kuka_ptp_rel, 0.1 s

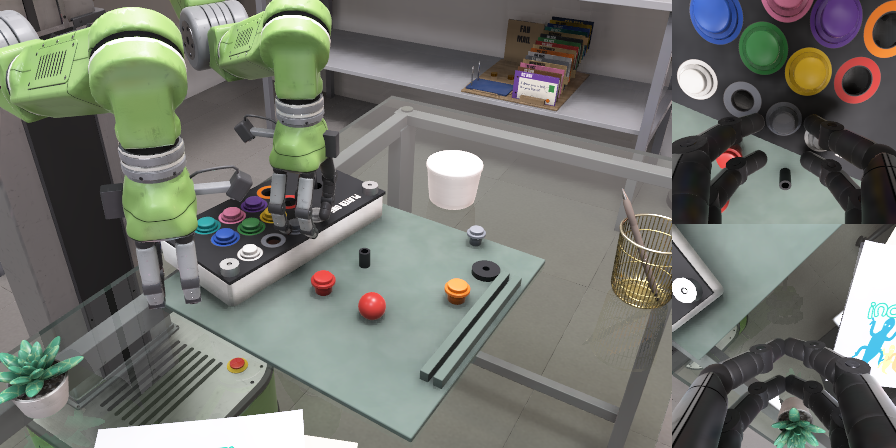R joints 7 -28 92 44 52 -140 90, 462 -248 113, -3 -2 -100, 73 -68 -1, 0, tips 18 -4 147, 18 6 147, -18 6 146, -18 -5 146. L joints -28 -6 55 62 123 144 74, 461 -6 72, 0 0 -100, -24 97 0, 32, tips 18 24 147, 18 -24 146, -18 -23 147, -18 23 146. Torso joints 664. Base. Camera 912 -600 551, -47 69 -55, 84 55 -2

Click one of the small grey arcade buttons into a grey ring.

L: PTP_REL {A1 0.10, A2 0.10, A3 0.30, A4 -0.24, A5 -0.29, A6 0.36, A7 -0.39}
L: GRIP(20.2)
L: SET_thumb({thumb_x 0.0, thumb_y -6.0, thumb_z 0.0})
L: SET_index({index_x 0.0, index_y 6.1, index_z 0.0})
L: SET_middle({middle_x 0.0, middle_y 2.2, middle_z -0.5})
L: SET_ring({ring_x 0.0, ring_y -6.0, ring_z -0.5})
